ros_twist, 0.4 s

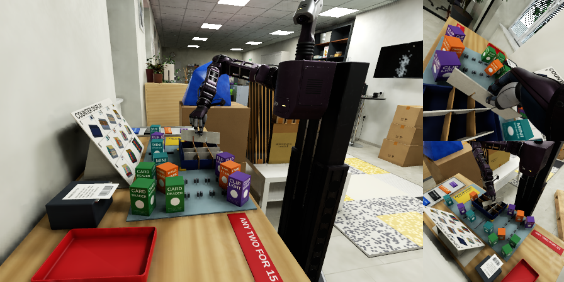R 450 -62 153, 4 9 -100, 55 83 9, 0, tips 12 33 104, 21 44 106, 5 45 105, -9 35 47, -18 35 42. Base. Camera 583 772 386, -21 -93 -30, -98 21 4

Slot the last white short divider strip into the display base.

twist: {linear: {x: -0.017, y: -0.114, z: -0.024}, angular: {x: 0.01, y: -0.02, z: 0.53}}
gripper: {position: 0.000}
thumb: {thumb_x: 0.000, thumb_y: 0.000, thumb_z: 0.000}
index: {index_x: 0.000, index_y: 0.000, index_z: 0.000}
middle: {middle_x: 0.000, middle_y: 0.000, middle_z: 0.000}
ring: {ring_x: 0.000, ring_y: 0.000, ring_z: 0.000}
little: {little_x: 0.000, little_y: 0.000, little_z: 0.000}
cmd_vel: {linear: {x: 0.000, y: 0.000}, angular: {z: 0.000}}
